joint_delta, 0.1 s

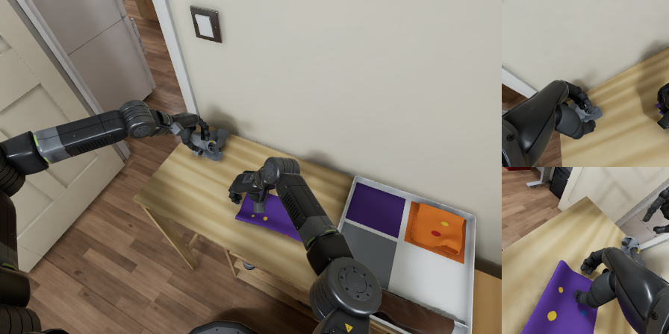R joints 74 -1 -81 48 100 -62 -55, 520 116 858, -1 -2 -100, -9 100 -2, 42, tips 15 18 124, 24 75 125, 6 75 125, -10 40 66, -21 39 60. L joints 94 61 -98 93 74 -43 43, 582 303 982, 7 -21 -97, -100 2 -8, 29, tips 15 -25 124, 23 -69 125, 7 -69 125, -10 -40 66, -21 -39 60. Torso joints 312. Base. Camera 182 -123 1613, 50 31 -81, 47 -88 -5

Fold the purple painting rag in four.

R499499500498500500498500t500500500i500500500m500500500r500500500l501500500 L500500500500500500500499t500501500i501500500m500500500r500500500l501500500 B500500500
